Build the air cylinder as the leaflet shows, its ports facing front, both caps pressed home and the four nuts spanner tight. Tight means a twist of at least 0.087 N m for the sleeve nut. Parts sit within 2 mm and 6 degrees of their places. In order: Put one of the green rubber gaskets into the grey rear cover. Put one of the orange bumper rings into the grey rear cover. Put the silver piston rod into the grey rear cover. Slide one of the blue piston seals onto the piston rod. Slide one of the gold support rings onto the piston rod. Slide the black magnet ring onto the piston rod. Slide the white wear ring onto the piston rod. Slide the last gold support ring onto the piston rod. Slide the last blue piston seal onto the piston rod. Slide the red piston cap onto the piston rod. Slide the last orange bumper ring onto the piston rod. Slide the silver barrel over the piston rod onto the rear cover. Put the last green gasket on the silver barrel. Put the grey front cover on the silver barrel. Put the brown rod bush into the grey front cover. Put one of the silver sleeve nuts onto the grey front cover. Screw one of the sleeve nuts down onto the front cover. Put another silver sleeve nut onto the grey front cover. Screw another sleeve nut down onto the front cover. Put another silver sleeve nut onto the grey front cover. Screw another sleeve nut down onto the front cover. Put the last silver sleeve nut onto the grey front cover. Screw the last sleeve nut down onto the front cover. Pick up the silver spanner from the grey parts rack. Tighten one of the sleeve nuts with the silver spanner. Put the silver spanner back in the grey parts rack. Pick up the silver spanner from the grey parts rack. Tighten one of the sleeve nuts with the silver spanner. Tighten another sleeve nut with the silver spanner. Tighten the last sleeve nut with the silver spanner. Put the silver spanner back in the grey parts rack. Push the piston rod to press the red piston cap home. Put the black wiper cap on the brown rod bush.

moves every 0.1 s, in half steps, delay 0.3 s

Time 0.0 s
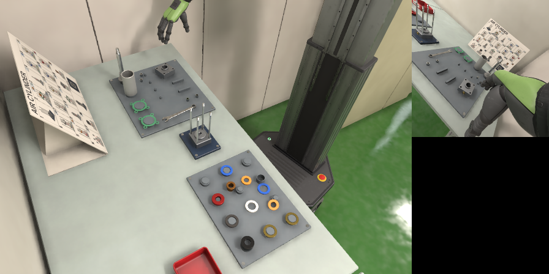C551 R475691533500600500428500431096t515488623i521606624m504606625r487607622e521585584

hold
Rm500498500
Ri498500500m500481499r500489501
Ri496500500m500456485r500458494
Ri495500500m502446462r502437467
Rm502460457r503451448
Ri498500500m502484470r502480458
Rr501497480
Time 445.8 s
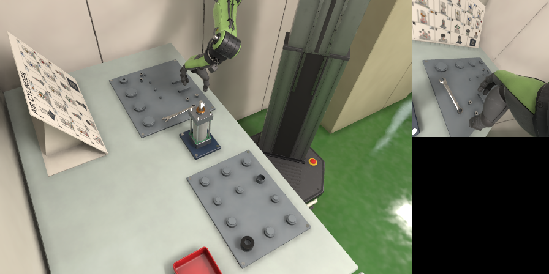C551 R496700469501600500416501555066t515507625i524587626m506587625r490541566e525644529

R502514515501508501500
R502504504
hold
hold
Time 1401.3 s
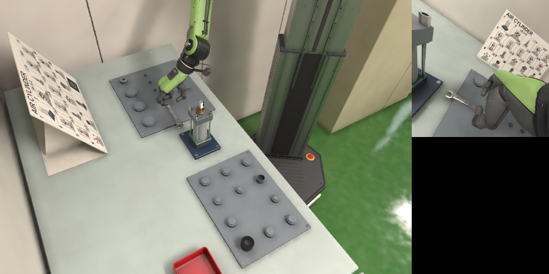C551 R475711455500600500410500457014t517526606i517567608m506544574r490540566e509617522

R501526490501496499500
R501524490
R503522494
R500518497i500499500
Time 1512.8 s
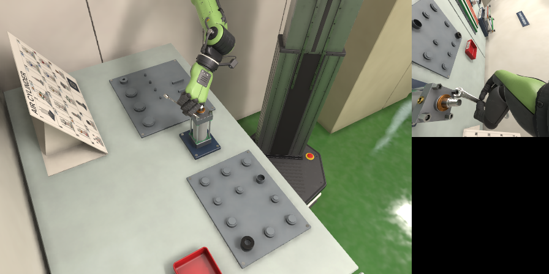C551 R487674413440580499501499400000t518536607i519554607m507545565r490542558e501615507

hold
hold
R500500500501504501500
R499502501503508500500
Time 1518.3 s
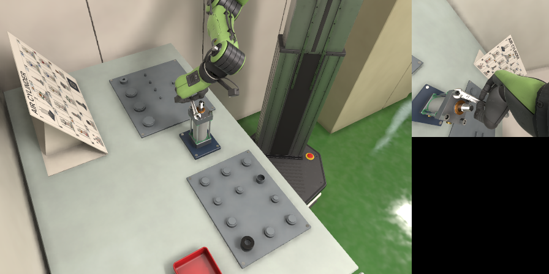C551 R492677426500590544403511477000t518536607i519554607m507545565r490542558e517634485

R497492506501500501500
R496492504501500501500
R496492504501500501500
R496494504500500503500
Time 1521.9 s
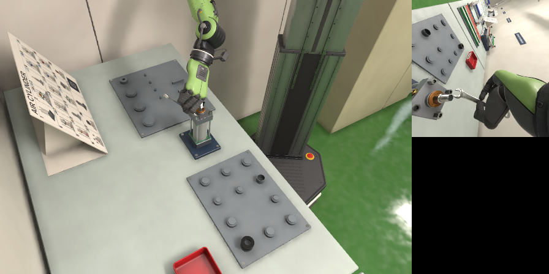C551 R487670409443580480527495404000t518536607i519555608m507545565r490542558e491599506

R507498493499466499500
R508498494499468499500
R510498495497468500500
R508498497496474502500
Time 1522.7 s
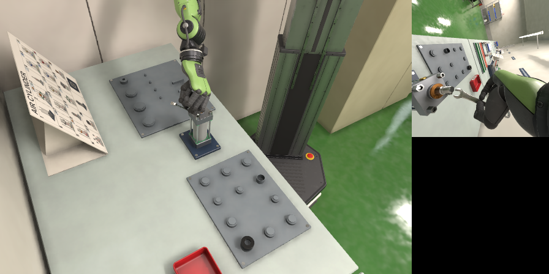C551 R490670406457579456566493425000t518536607i519555608m507545565r490542558e487589502

hold
hold
hold
R501504501499498499500
R501506501496496496500
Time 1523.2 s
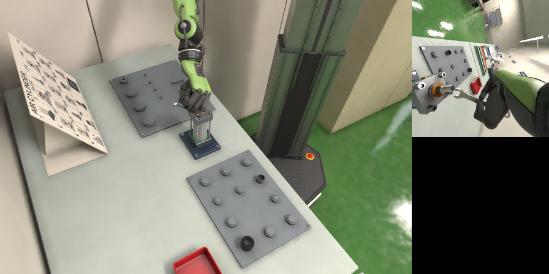C551 R490669406458579455567493426000t518536607i519555608m507545565r490542558e487588502

R500508503494494495500
R500506503494494495500
R501506501496496499500
R501504501497498500500
R504504501
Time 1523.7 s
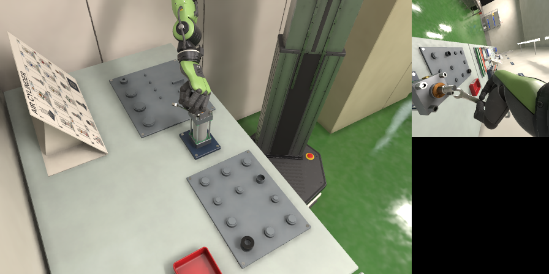C551 R490671406462579451569489428000t518536607i519555608m507545565r490542558e488591504

R503502500499500501500
R503500500
R503498500t501504498i501497498
R504500498500500503500
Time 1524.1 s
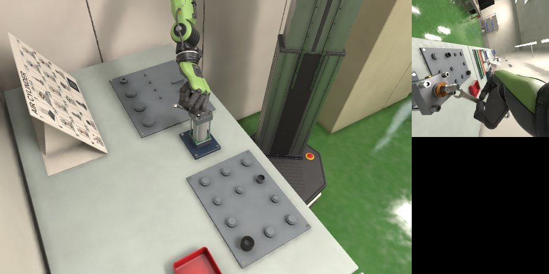C551 R491672406463578449570487430000t518536607i519555608m507545565r490542558e489593505

R504500498499500504500
R504500498499500504500
R503500500500500506500
R503500500500500506500
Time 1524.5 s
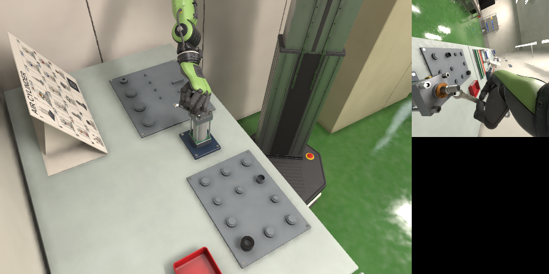C551 R491672406461577449570489430000t518536607i519554607m507545565r490542558e489594505

R503500500500500506500
R503500500500500506500
hold
R501502501500500503500
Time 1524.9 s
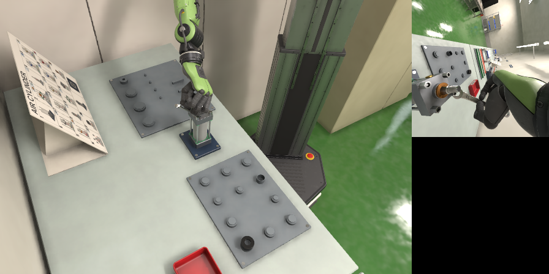C551 R491672406459575449570491430000t518536607i519554607m507545565r490542558e489594506

R501504501499500501500
R501504501
R501504501
R501502501499500499500
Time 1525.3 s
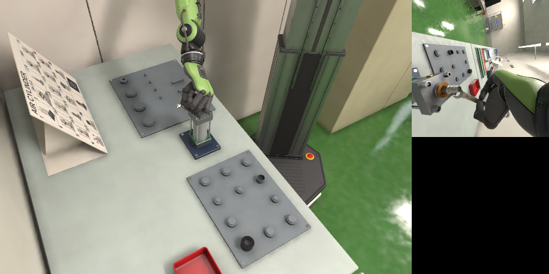C551 R492672406456574449571493430000t518536607i519554607m507545565r490542558e490595506

R500502500
hold
hold
hold
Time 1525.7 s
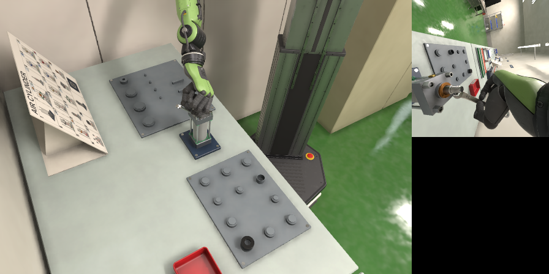C551 R492673406457574448571492430000t518536607i519554607m507545565r490542558e490596507

hold
R500500500500502500500
R500502500501504499500
R500502500501508499500
R497502500501512499500
R496502502503518497500
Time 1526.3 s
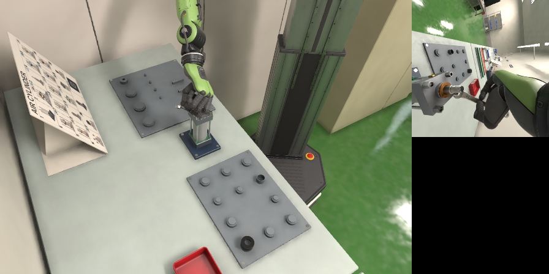C551 R492673406456574449570492429000t518536607i519554607m507545565r490542558e490597507

R495504503505524497500
R495504503505526497500
R493504502504528498500
R493502502503528497500
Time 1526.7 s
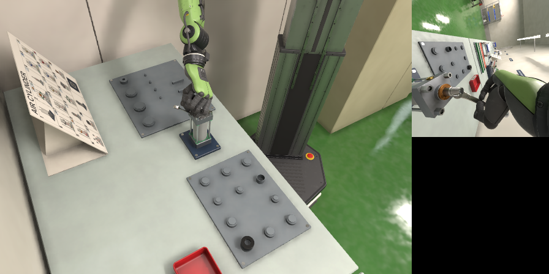C551 R490673407452576457560492420000t518536607i519555607m507545565r490542558e492598508

R496502504503528497500
R495502506503528497500
R495502506501528499500
R495502506501526499500
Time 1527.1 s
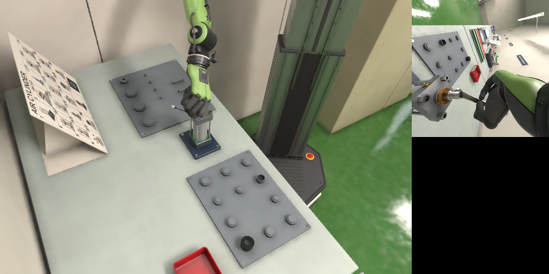C551 R489674408446578469543494410000t518536607i519555608m507545565r490542558e493603508

R496502504503526497500
R496502504503528497500
R496502504503528497500
R497502506503528497500
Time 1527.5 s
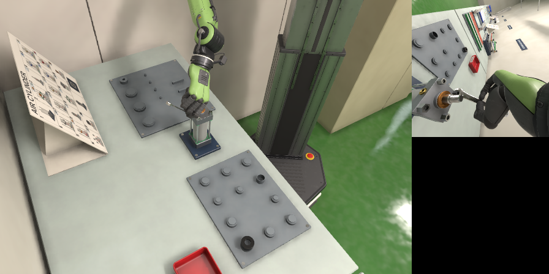C551 R488674410443580480527495404000t518536607i519555608m507545565r490542558e496607509

R497502506503528497500
R496502507501528496500
R495502506503528494500
R495502506503526494500
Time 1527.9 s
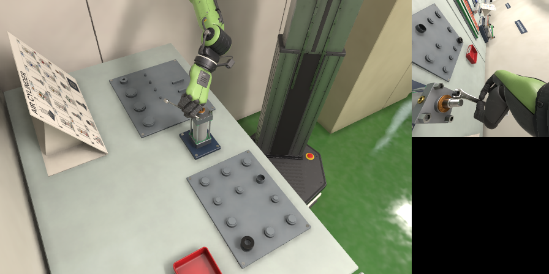C551 R487675412443582495504496400000t518536606i519555608m507545565r490542558e500615508

R496502507503528494500
R495500509503528494500t499502499i500495498
R496500510503526494500
R496500507503518497500
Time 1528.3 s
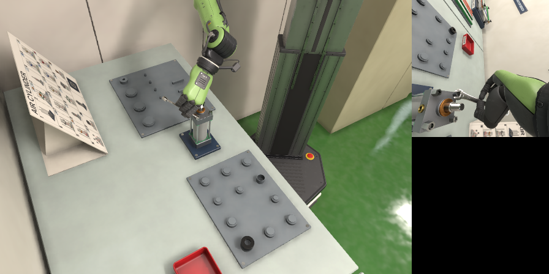C551 R486676414446584507484498401000t519538605i519555608m507545565r490542558e504620505

R496500504501510499500t500501500
R497500503
hold
hold
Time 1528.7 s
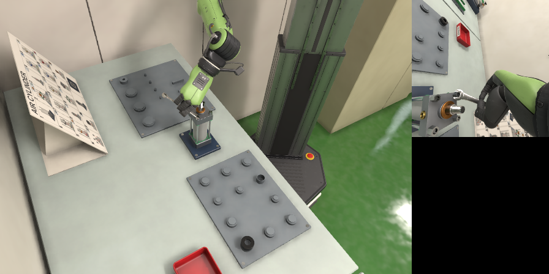C551 R486676415450585516470500405000t518539604i519555608m507545565r490542558e506623503

hold
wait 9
R497500503499502499500
R497500503499504499500
R497500506499506499500
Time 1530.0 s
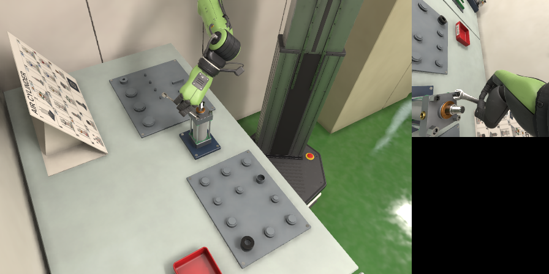C551 R486676415450585516469500405000t518539604i519554608m507545565r490542558e506623503

R497500506500510497500
R496500507500516497500
R496502507501518496500
R498502509501520496500
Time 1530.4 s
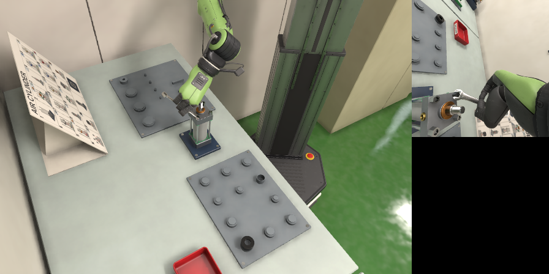C551 R486676416453586518465500406000t518539604i519554608m507545565r490542558e506623503

R499502510500520494500
R499502510498520496500
R499502510501520496500
R499502510501522496500
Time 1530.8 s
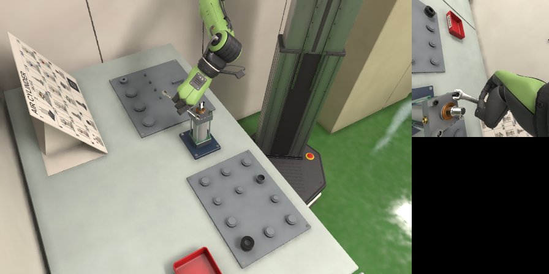C551 R486676417458588524452501412000t518540604i519554608m507545565r490542558e508626500

R499500510498522496500
R501500511498520496500
R501500511500520497500
R500502508500514497500
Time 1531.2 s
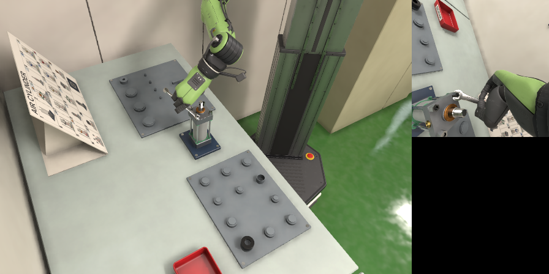C551 R486677419465589530439503421000t518540604i519554608m507545565r490542558e510628498

R499502507500508497500
R500502506500504500500
R500500506
hold
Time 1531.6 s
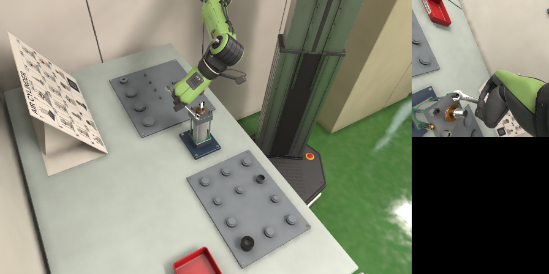C551 R487677420471590533431504428000t518540604i519554608m507545565r490542558e511629496

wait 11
R499502504499498501500
R499502504499494501500
R499504507496490502500
R499504507496488502500
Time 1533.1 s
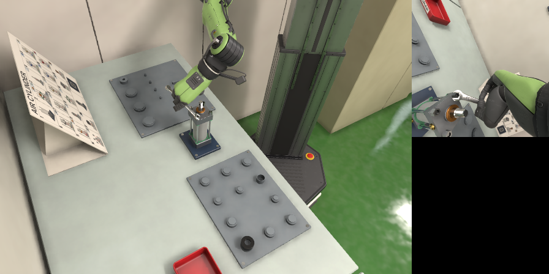C551 R487677420471590533430504428000t518540604i519554608m507545565r490542558e511629496

R500504506495486503500
R500502506495484503500
R499502504493484502500
R500502503493484502500
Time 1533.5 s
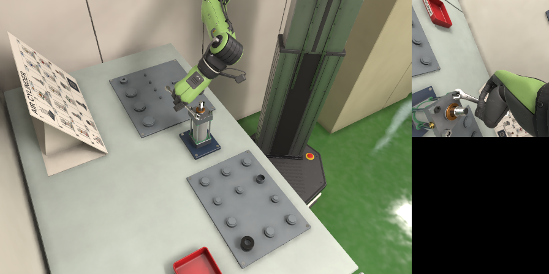C551 R487677420468590529435502424000t518540604i519554608m507545565r490542558e509627500

R502502504494486500500
R502500504496488502500
R500500503497490500500
hold
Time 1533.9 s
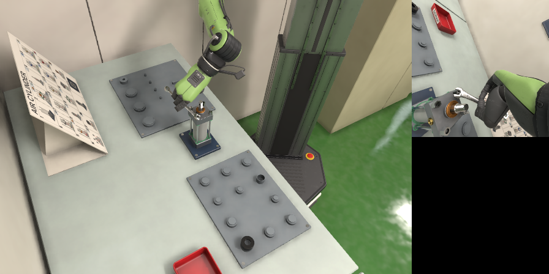C551 R486678420464591522444497417000t518540604i519555608m507545565r490542558e506623504

hold
R503500505496496499500t500500501
R505500507494494497500i501497498m500500502r500500502
R503500505494496497500t500498502i500500499m500501504r500499505
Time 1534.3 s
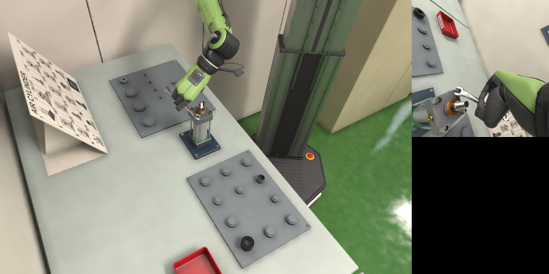C551 R486678421463591518448496415000t518540604i519555609m507545565r490542558e505621505

Rt500496502i500502499m500499505r500498507
Rt500496502m500499504r500499506
Rt499496503m499500502
Rt499495503i500501499m499500502
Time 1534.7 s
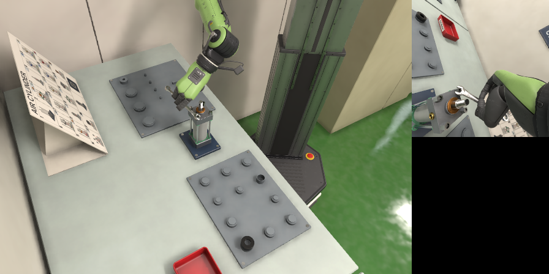C551 R486678421463592515449493414000t518540604i519556609m507545567r490541561e504619507

R502500504499498499500m500500502
R503500505496496499500t500498500i500502499m500500502
R502500504496496499500m500500502
R500502503497498497500t500500499m500500502
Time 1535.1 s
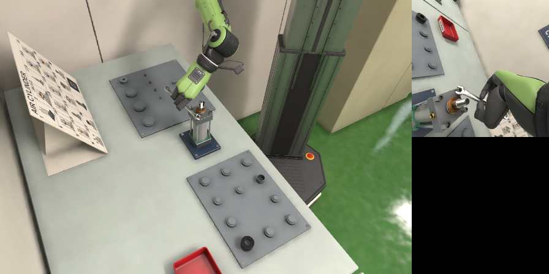C551 R487678421463592514450493414001t517536607i518559608m506544571r490540566e503619507

hold
Ri499499499
hold
hold
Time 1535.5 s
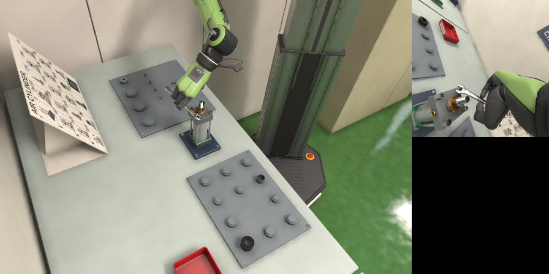C551 R487678422464593511451492413004t517534607i518561608m506544573r490541566e502616509

Ri500499500
Rt501503498i501498499m500500499r500500499
Rt501504498i501497499m500500497r500500497
hold
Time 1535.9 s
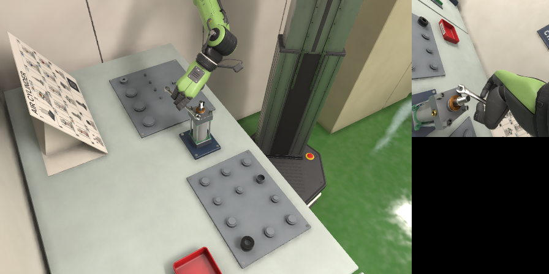C551 R487679422464593511451492413003t517534606i518561608m506544574r490541566e502616509

Ri500497499m500500497r500500497
Rm500500497r500500497
Ri500497499m500500497r500500497
Rm500500497r500500497
Rt500501500m500500497r500501498
Ri501497499m500500497r500501498
